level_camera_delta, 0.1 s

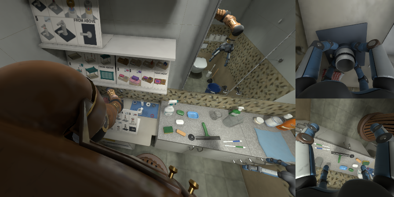R 617 643 -53, 0 100 0, -84 0 54, 195, tips 0 -110 179, 109 0 179, 0 109 179, -109 0 179. L -407 1089 688, 0 100 -1, 71 -1 -71, 65, tips 0 41 178, 41 -1 178, 0 -43 179, -44 -1 178. Base. Head 33 54. Camera 1122, 0 81 58, 100 0 0

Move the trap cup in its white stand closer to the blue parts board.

R500500499500500500500 L499491502501500500486t500471486i460501477m499543476r542501478 B500500500
